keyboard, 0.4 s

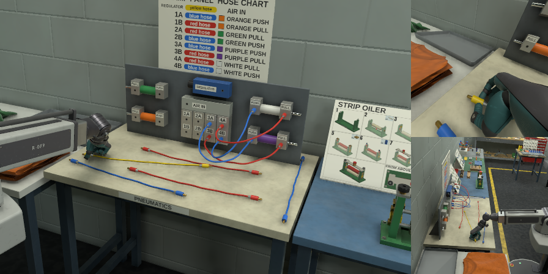R -425 723 1506, -41 91 3, 20 5 98, 0, tips 18 36 104, 19 59 103, 7 32 69, -8 28 63, -17 31 55. Base. Camera 719, 2 38 93, 100 -4 0

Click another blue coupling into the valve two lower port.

> thumb -1 -13 7 index -2 11 6 middle 0 0 1 ring 0 0 2
